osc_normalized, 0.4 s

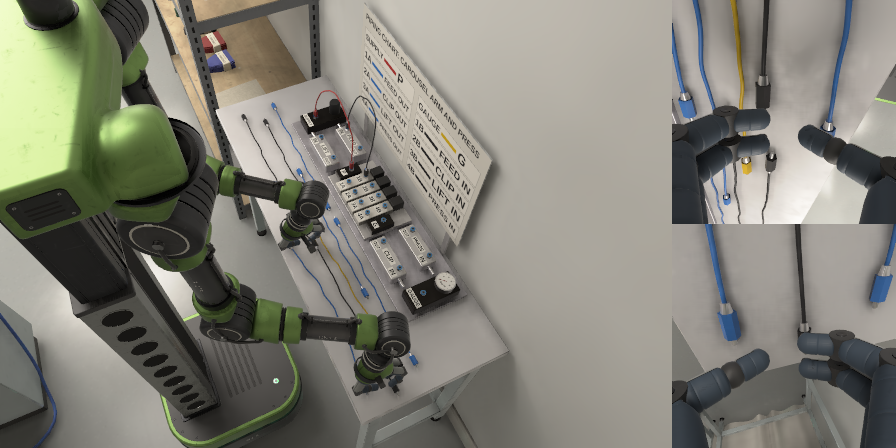R 376 -428 834, 22 -16 -96, 97 0 22, 21, tips 0 -20 130, 12 19 130, -12 18 130. L 361 35 833, 21 17 -96, -97 -5 -22, 21, tips 0 20 130, 12 -19 130, -12 -18 131. Base. Camera 118 -696 2105, 23 49 -84, 91 -42 0

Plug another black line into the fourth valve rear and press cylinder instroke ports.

[0.078, -0.035, 0.021, -0.018, -0.022, 0.003, 0.66, 0.000, 0.000, 0.000, 0.000, 0.000, 0.000, 0.000, 0.000, 0.000, 0.086, -0.034, 0.021, 0.013, -0.036, 0.016, 0.67, 0.000, 0.000, 0.000, 0.000, 0.000, 0.000, 0.000, 0.000, 0.000, 0.000, 0.000, 0.000]
